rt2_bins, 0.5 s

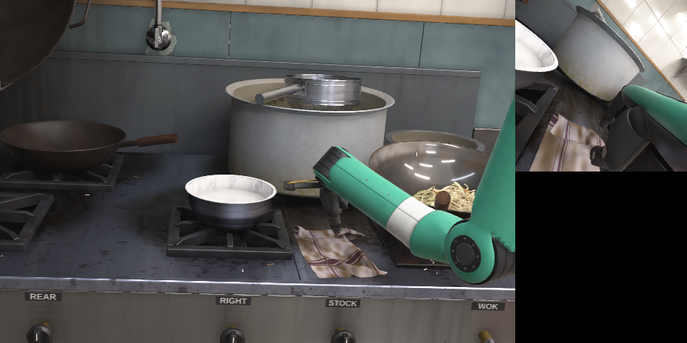R 627 -287 865, 9 -39 -92, 51 -78 38, 24, tips 22 27 153, 22 89 154, 8 54 92. Camera -270 1067 1442, 62 -73 -29, -75 -66 6

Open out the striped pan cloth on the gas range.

0 132 122 126 119 128 143 204 128 122 130 128 134 130 128 128 131
